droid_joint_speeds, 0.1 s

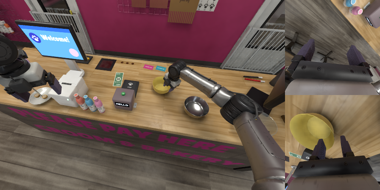R joints 64 41 -65 68 68 -82 97, 650 -354 90, 13 3 -99, -95 -27 -13, 44. L joints 87 36 -63 85 86 -115 48, 581 230 357, 0 0 -100, 0 -100 0, 94. Torso joints 357. Camera 230 -24 677, 56 -19 -80, -32 -95 0

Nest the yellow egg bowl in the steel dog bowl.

[-0.09, -0.06, 0.00, -0.12, -0.05, 0.13, -0.05, 0.70, 0.00, 0.00, 0.00, 0.00, 0.00, 0.00, 0.00, 0.00, 0.001]
